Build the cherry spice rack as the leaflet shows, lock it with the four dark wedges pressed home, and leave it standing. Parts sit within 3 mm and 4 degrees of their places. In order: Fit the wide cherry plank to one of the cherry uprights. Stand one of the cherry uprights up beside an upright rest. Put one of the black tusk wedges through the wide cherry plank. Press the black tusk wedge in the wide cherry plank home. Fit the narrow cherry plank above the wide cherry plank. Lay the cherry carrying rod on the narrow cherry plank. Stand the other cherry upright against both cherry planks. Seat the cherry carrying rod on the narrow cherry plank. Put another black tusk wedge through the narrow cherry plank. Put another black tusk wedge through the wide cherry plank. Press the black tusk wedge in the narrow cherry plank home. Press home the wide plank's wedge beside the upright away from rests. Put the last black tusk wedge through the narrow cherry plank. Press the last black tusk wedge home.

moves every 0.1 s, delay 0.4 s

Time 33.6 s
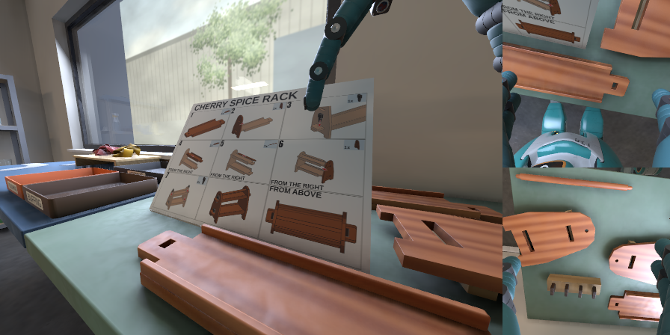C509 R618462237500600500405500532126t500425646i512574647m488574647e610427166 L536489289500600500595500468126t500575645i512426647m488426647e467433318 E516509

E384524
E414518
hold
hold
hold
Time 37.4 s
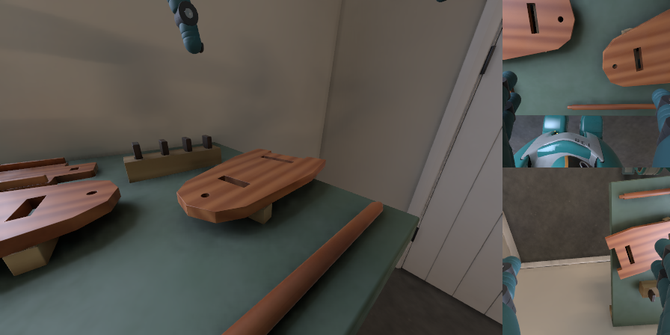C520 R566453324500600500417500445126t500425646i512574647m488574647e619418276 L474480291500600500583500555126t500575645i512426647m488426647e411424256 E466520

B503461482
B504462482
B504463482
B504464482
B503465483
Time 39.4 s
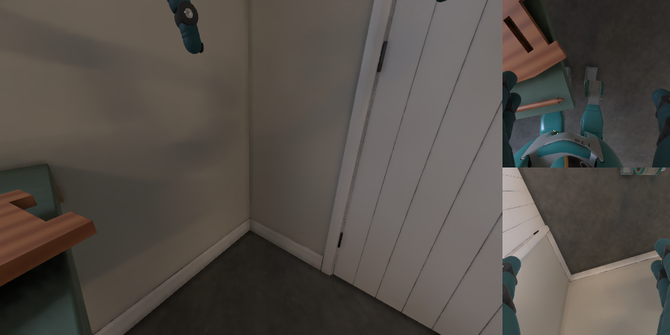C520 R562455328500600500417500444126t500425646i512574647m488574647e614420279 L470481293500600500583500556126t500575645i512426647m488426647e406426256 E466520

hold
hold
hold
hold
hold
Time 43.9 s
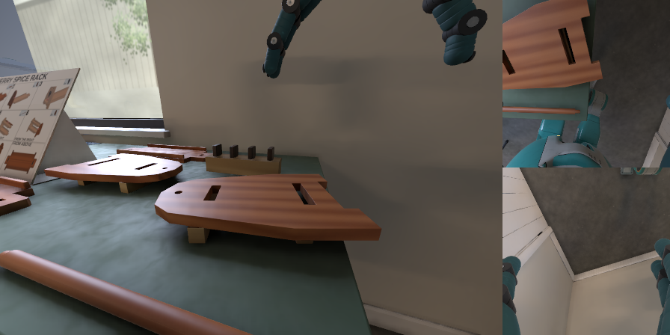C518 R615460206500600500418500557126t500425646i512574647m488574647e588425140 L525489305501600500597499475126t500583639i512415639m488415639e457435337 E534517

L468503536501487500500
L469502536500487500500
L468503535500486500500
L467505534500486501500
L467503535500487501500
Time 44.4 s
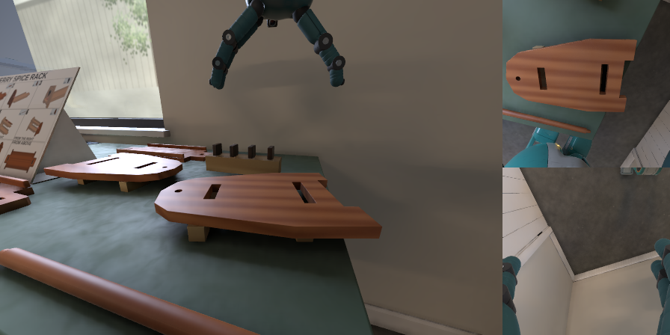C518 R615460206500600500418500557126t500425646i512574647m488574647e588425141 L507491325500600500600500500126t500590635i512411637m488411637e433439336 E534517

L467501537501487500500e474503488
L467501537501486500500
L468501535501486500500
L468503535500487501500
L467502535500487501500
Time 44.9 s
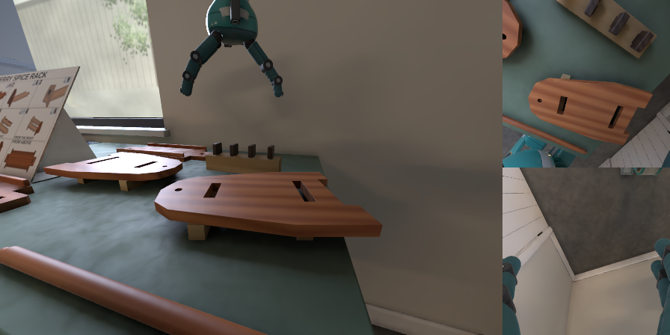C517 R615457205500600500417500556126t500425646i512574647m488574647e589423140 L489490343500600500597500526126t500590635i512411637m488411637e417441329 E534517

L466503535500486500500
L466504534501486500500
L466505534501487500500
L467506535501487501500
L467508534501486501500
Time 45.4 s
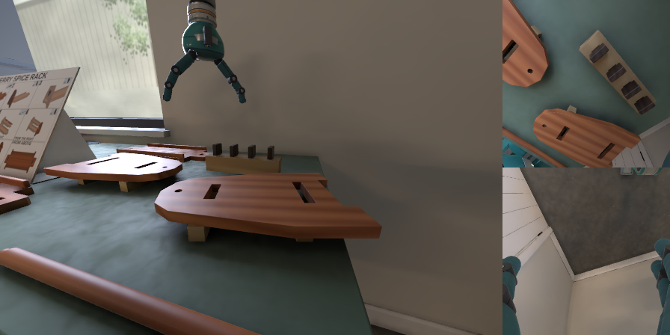C518 R615460206500600500418500557126t500425646i512574647m488574647e588425140 L470493366501600499586500552126t500590635i512411637m488411637e408445326 E534517

L467510533500486500500
L466510531500487500500
L466511530501487500500
L466514528501487501500e504500503
L465516527501486501500
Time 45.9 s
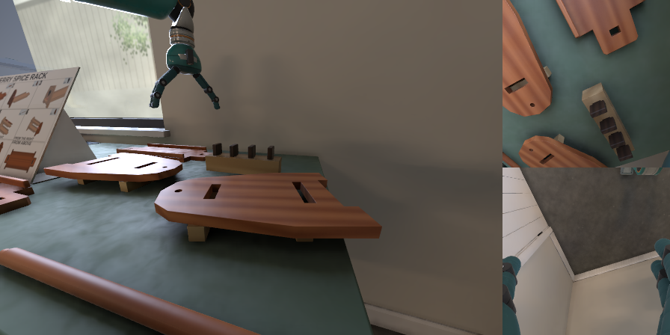C518 R615460206500600500418500557126t500425646i512574647m488574647e588425141 L454497382500600499571500570126t500590635i512411637m488411637e406447326 E534517

L465515526501486500500
L463516525500487500500
L466516524501488500500
L470516522501489501500
L474513519501491501500
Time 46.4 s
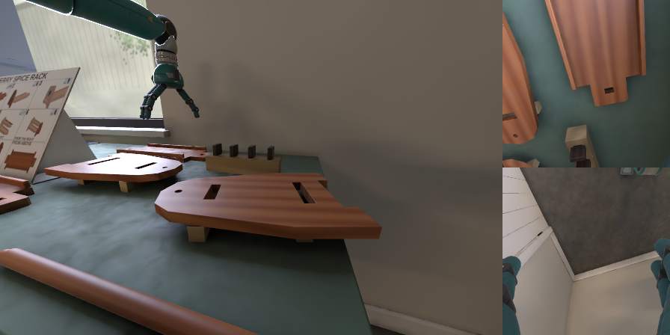C518 R615460206500600500418500557126t500425646i512574647m488574647e588425140 L435505398500600500552500586126t500590635i512411637m488411637e409449328 E534517

L479511515500492500500
L485508510500494500500
L491505506501497501500
L496502503501499501500
L499500501
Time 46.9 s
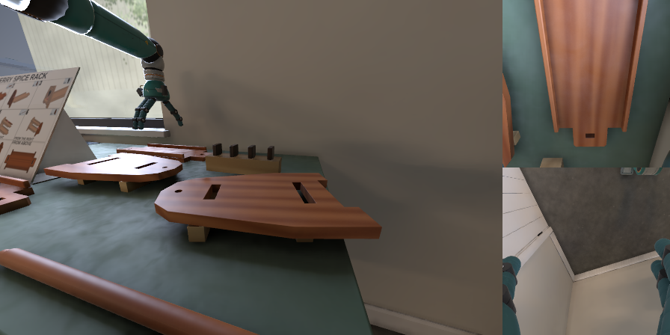C518 R615460206500600500418500557126t500425646i512574647m488574647e588425140 L420512409501600500534500594126t500590635i512411637m488411637e418454334 E534517

hold
hold
L499503500
L500506500
L500510500
L500514500
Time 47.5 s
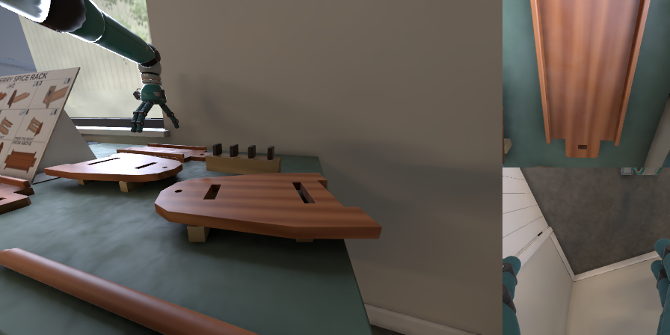C518 R615460206500600500418500557126t500425646i512574647m488574647e588425141 L417514411500600500532500595126t500590635i512411637m488411637e420456336 E534517

L501519501
L501522500
L501522500
L501521500
L501519500
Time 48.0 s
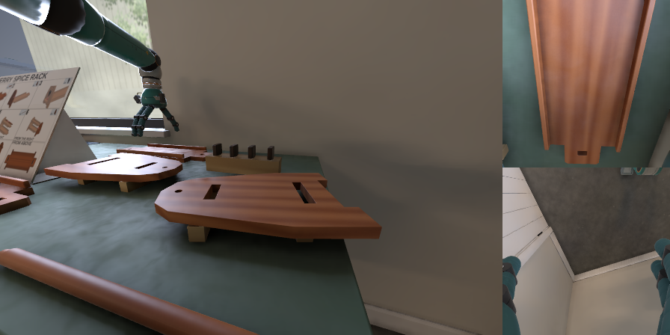C518 R615460206500600500418500557126t500425646i512574647m488574647e588425140 L417519411500600500532500595126t500590635i512411637m488411637e419458336 E534517

L500515500
L500510500
L501507500
hold
L500501500
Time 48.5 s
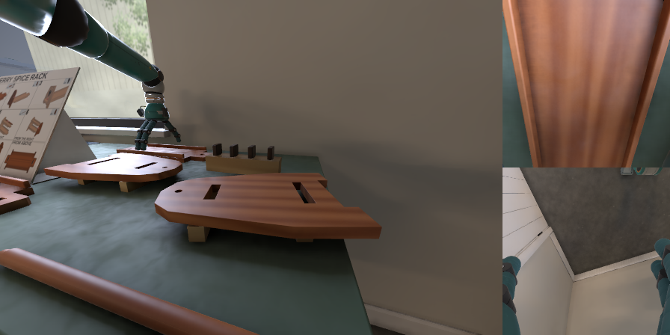C518 R615460206500600500418500557126t500425646i512574647m488574647e588425140 L418530411500600500531500595126t500590635i512411637m488411637e419462336 E534517

hold
hold
Lt500499501i500505503m500505503
Lt500498502i500505504m500505504
Li500505504m500505504
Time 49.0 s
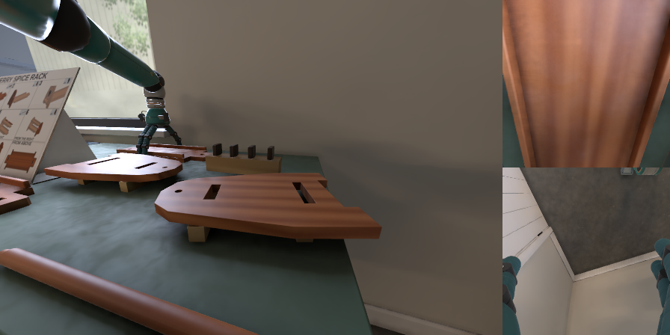C518 R615460206500600500418500557126t500425646i512574647m488574647e588425140 L418532411500600500532500595126t500590635i512411637m488411637e419463337 E534517

Lt500497502i500505503m500505503
Lt500496503i500506504m500506504
Li500506504m500506504
Lt500497503i500505503m500505503
Lt500496503i500506504m500506504
Lt500495503i500502501m500502501
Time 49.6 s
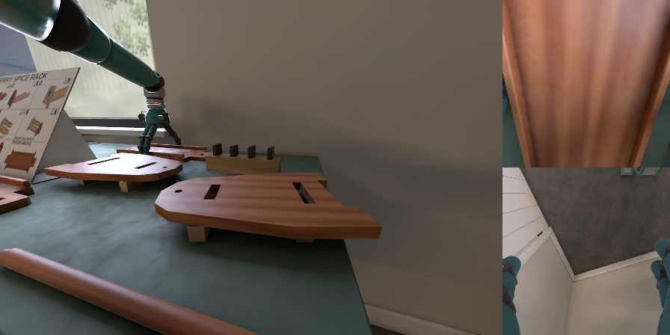C518 R615460206500600500418500557126t500425646i512574647m488574647e588425140 L418532411500600500532500595126t500587638i512418642m488418642e419463337 E534517

Lt500494503
Lt500495503
Lt500496503
Lt500496501i500508503m500508503
Lt500486505i500517506m500517506
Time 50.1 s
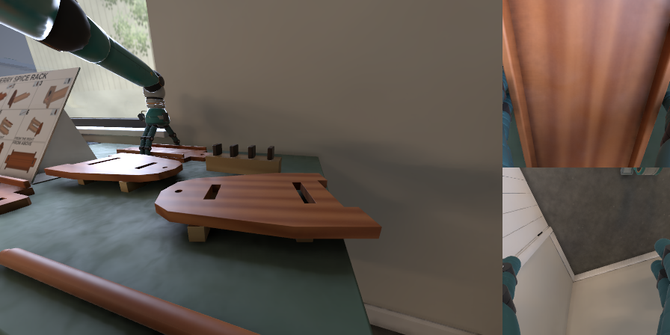C518 R615460206500600500418500557126t500425646i512574647m488574647e588425141 L418532411500600500531500595126t500580642i512421644m488421644e419463337 E534517

Lt500475507i500525508m500525508
Lt500472507i500526507m500526507
hold
hold
Lt500472508
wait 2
L500499501
L500496501
L500491500
L500487499
L500485499
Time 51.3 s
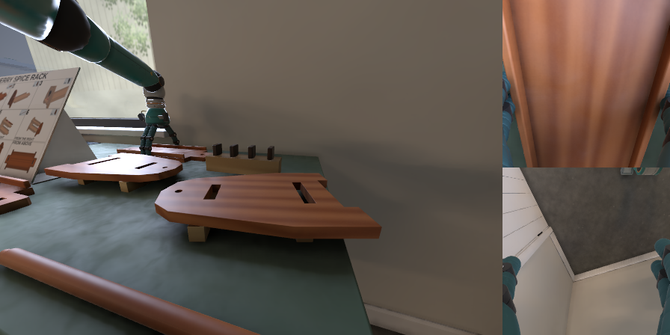C518 R615460206500600500418500557126t500425646i512574647m488574647e588425141 L418532411500600500532500595126t500579643i512425646m488425646e419463337 E534517

L500485500
L500488500i500522506m500522506
L500492500
hold
hold
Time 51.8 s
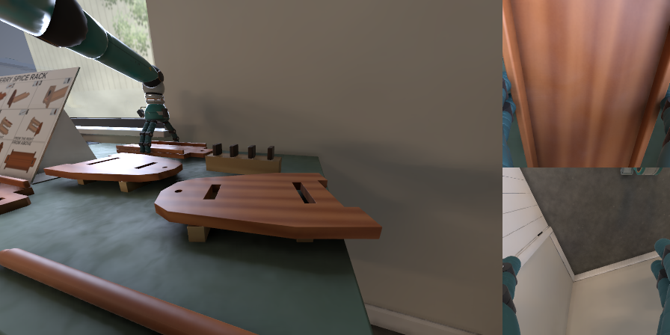C518 R615460206500600500418500557126t500425646i512574647m488574647e588425140 L418527410500600500532500595126t500579643i512425646m488426646e419461336 E534517

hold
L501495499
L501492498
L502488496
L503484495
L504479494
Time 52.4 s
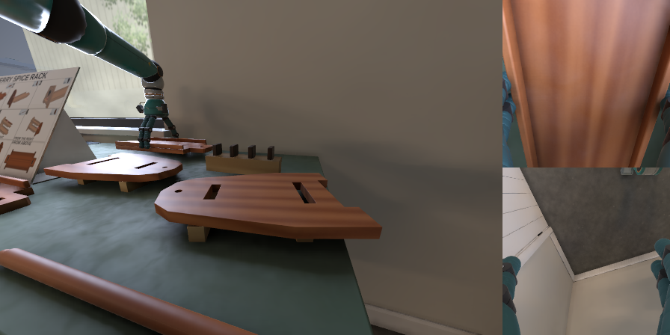C518 R615460206500600500418500557126t500425646i512574647m488574647e588425140 L418525410500600500532500595126t500579643i512425646m488425646e419460336 E534517

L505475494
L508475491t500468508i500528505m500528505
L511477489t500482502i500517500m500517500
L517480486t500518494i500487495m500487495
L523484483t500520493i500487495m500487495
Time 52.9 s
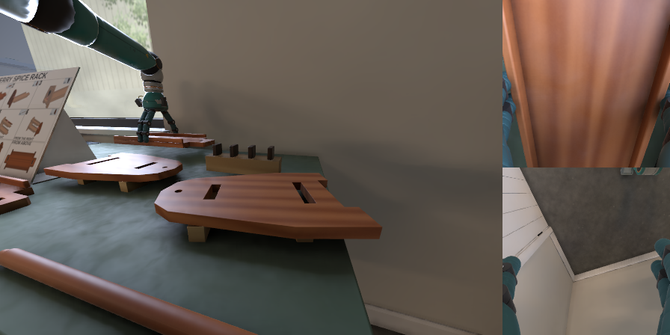C518 R615460206500600500418500557126t500425646i512574647m488574647e588425140 L419517408500600501531499595111t500564648i512436649m488436649e415455333 E534517

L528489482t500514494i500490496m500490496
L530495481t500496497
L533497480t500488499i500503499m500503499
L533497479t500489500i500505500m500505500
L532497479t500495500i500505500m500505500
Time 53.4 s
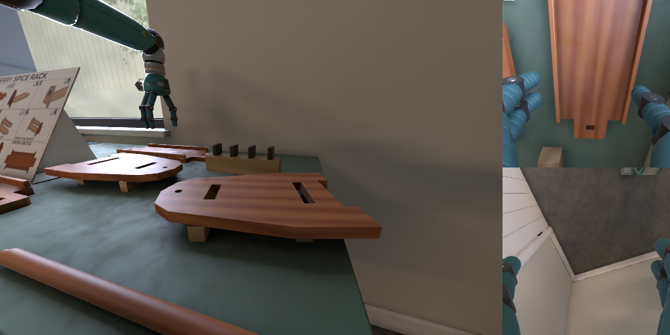C518 R615460206500600500418500557126t500425646i512574647m488574647e588425140 L428506401500600501532499595104t500563647i512441648m488442648e409450328 E534517

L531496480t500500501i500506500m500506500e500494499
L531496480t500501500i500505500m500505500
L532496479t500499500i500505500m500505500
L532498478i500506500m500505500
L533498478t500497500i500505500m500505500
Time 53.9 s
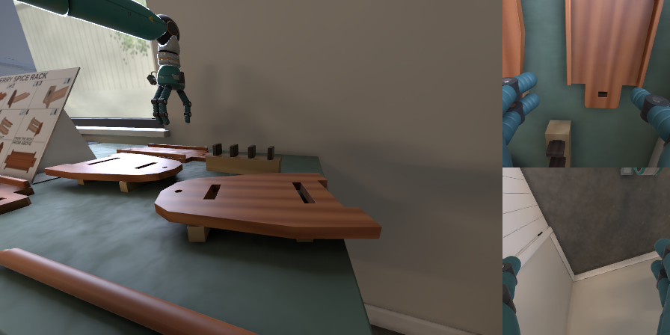C518 R615460206500600500418500557126t500425646i512574647m488574647e588425140 L445504390499600501532499595088t500552646i512447646m488447647e406448326 E534517

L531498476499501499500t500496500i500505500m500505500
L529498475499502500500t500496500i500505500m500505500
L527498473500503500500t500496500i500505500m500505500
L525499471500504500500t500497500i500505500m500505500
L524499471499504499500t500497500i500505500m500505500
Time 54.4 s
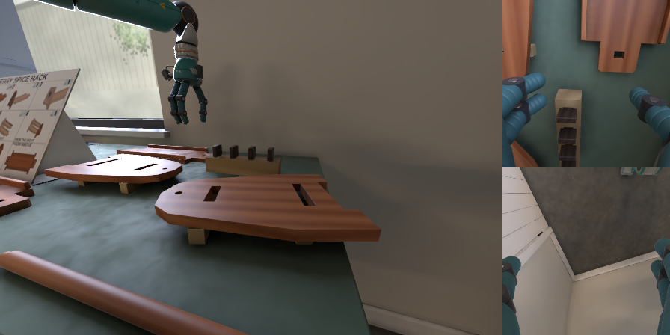C518 R615460206500600500418500557126t500425646i512574647m488574647e588425140 L464503376500600501532500595078t500550646i512455646m488455646e408448327 E534517

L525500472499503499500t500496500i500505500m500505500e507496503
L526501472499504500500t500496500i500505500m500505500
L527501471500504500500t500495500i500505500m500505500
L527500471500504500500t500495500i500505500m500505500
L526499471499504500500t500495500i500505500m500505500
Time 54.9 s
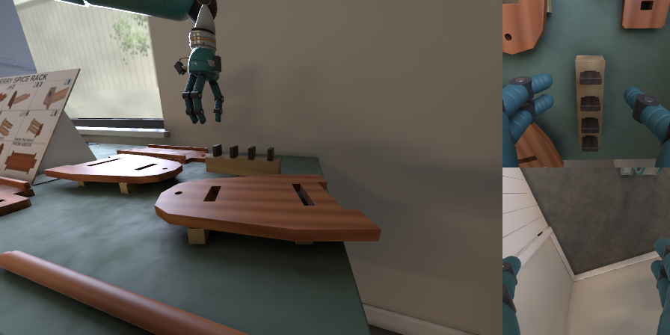C518 R615460206500600500418500557126t500425646i512574647m488574647e588425140 L478503361500600500538500593066t500545646i512462646m488462646e411447328 E534517

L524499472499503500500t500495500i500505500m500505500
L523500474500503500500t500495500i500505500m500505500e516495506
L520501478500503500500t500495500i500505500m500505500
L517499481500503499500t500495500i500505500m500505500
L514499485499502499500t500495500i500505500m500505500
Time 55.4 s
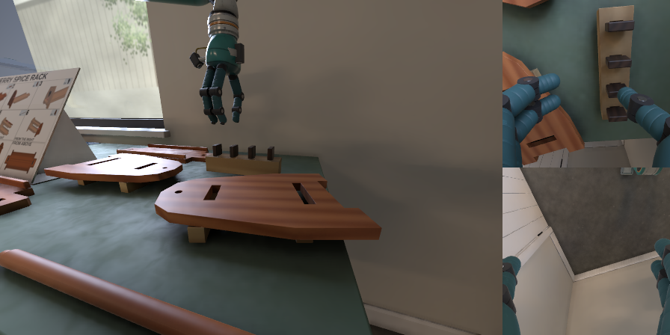C518 R615460206500600500418500557126t500425646i512574647m488574647e588425140 L491502347500600500544500590053t500538646i512468646m488468647e418445332 E534517

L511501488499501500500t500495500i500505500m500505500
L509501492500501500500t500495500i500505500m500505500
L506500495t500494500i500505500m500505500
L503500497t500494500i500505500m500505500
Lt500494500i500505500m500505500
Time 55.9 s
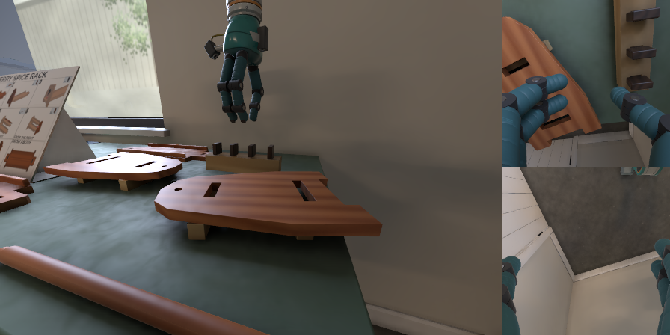C517 R615457205500600500417500556126t500425646i512574647m488574647e589423140 L500499335500600500547500588039t500531646i512475646m488475647e426441333 E534517

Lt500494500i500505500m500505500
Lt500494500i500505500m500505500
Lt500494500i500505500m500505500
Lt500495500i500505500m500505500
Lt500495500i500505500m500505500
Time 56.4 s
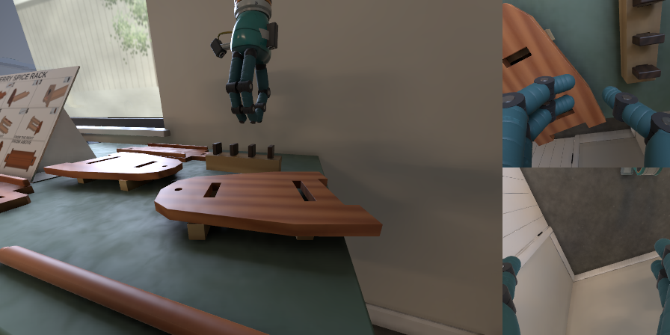C517 R615457205500600500417500556126t500425646i512574647m488574647e589423140 L502500333500600501548499588023t500523646i512483647m488482647e427441334 E534517

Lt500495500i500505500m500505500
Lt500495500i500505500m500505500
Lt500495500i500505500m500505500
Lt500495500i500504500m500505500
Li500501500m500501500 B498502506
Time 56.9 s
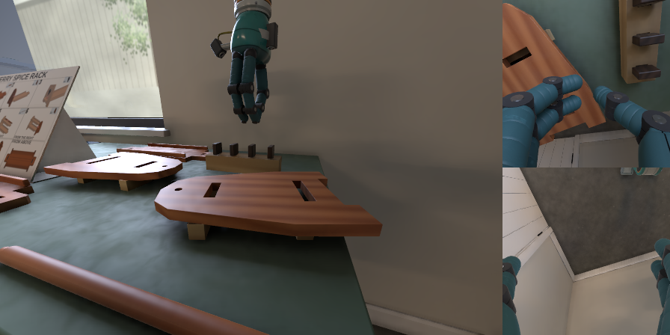C517 R615457205500600500417500556126t500425646i512574647m488574647e589423140 L502500333500600500548500588006t500513646i512490647m488490647e427441334 E534517

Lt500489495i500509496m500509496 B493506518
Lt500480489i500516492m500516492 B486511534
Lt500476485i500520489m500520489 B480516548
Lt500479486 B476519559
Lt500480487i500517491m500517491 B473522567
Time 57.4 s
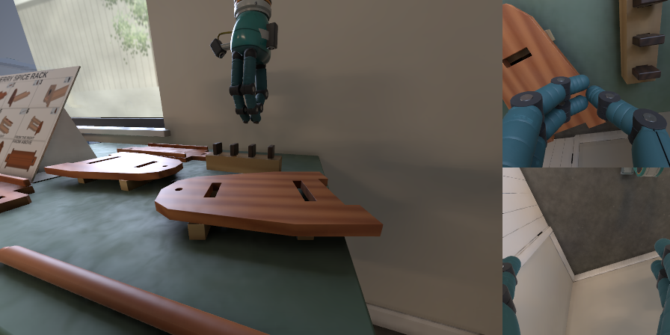C517 R615458207500600500417500555126t500425646i512574647m488574647e589423142 L500500333500600500547500588000t500507646i512495647m488495647e423441332 E534517

Lm500516491 B471523571
B470523572
B471522570
B474520564
B478517554
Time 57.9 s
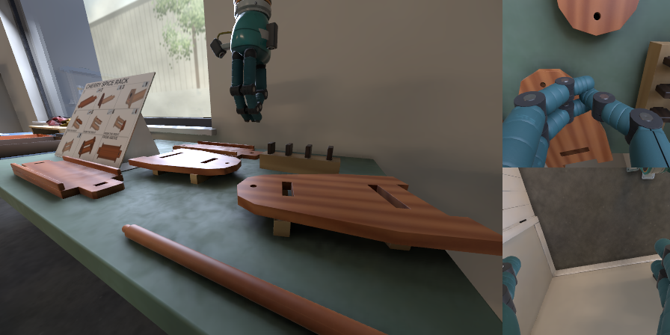C517 R610458210500600500414500552126t500425646i512574647m488574647e587424145 L490500331500600500543500590000t500502643i512499645m488499645e410442325 E534517

L501500500 B483513543
B488509529
B495504513
hold
hold
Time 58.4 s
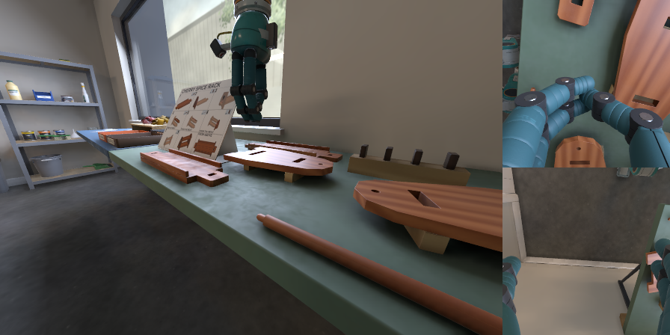C517 R613458212500600500415500552126t500425646i512574647m488574647e590424146 L494500333500600500544499590000t500502643i512500645m488499645e417442329 E534517

hold
hold
hold
hold
hold
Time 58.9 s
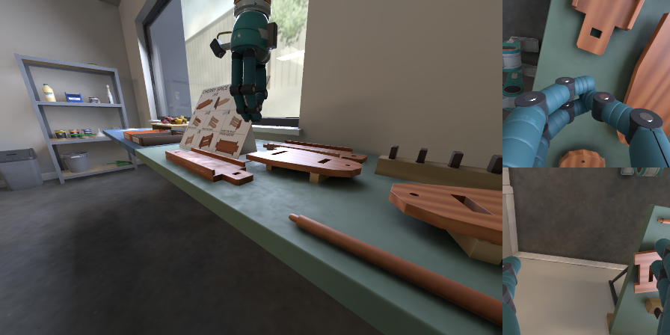C517 R613457204500600500418500557126t500425646i512574647m488574647e585423138 L501499332500600500549500587000t500502643i512500645m488499645e426441334 E534517

E487497
E460489
E425480
E395472
E380468
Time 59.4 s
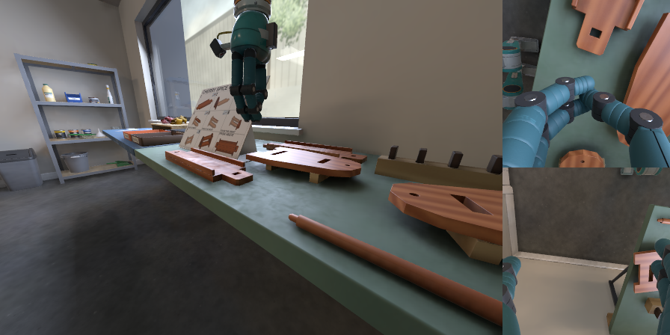C517 R612457204500600500418500557126t500425646i512574647m488574647e585423138 L500499332500600500549500587000t500502643i512500645m488499645e425441334 E534517

E382468
E401474
E435483
hold
hold
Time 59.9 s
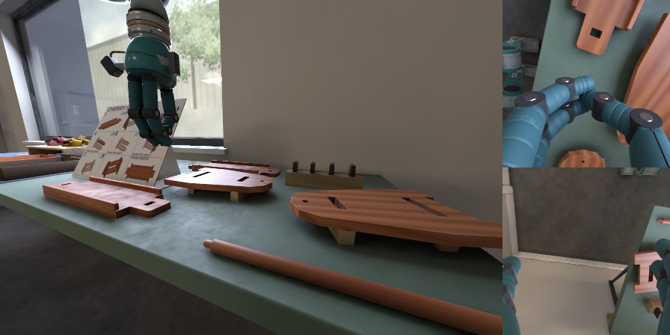C511 R615458252500600500402500520126t500425646i512574647m488574647e616424181 L461501325500600500510500600000t500502643i512500645m488499645e392442296 E504509

hold
hold
hold
hold
hold
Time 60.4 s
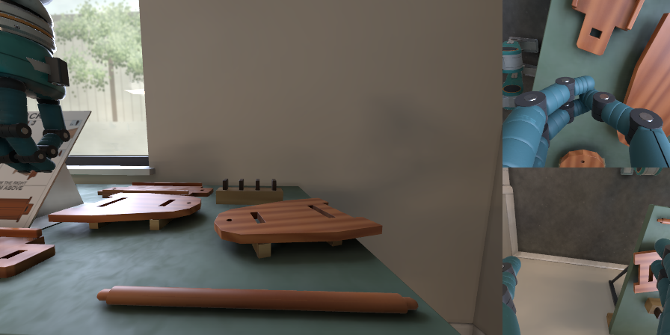C506 R597462289500600500401500486126t500425646i512574647m488574647e622427223 L427504307500600500476500597000t500502643i512500645m488499645e372445257 E491506

B502498494
B507494482
B513488466
B518483453
B521479442
B524476434
B525474429
B526474428
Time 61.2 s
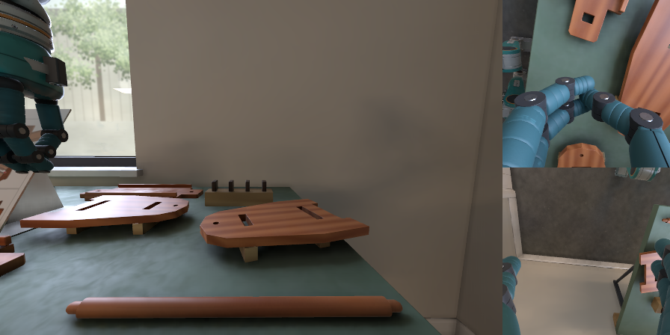C507 R599461288500600500400500490126t500425646i512574647m488574647e622427220 L430503313500600501480499598000t500502643i512500645m488499645e375445270 E491506

B525475430
B523477436
B520480445
B515484457
B510490471
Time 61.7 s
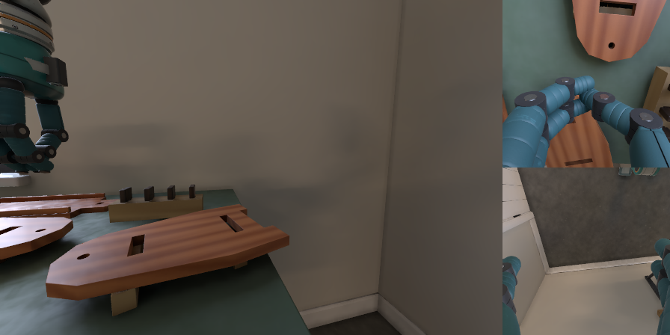C506 R605463288500600500400500491126t500425646i512574647m488574647e628429219 L437506314500600500481500598000t500502643i512500645m488499645e381447271 E491506

B505495486
hold
hold
hold
hold
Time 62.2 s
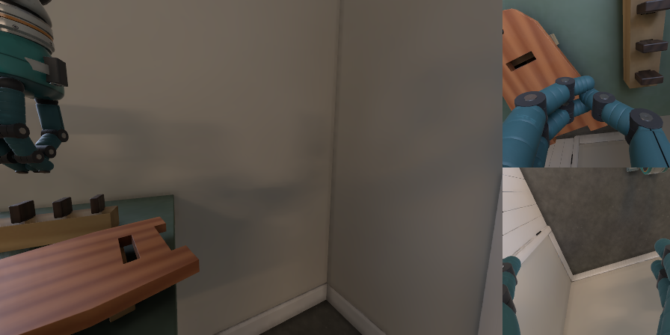C506 R599461292500600500401500487126t500425646i512574647m488574647e623426225 L430503311499600500477500597000t500502643i512500645m488499645e373444262 E491506

hold
L495500500t500484490i500513493m500513493
L489501500500499500500t500511505i500484505m500484505
L482502500t500557507i500442504m500442504
L476502500500499500500t500582496i500422495m500422495
L469502499500498500500t500571488i500436491m500436491
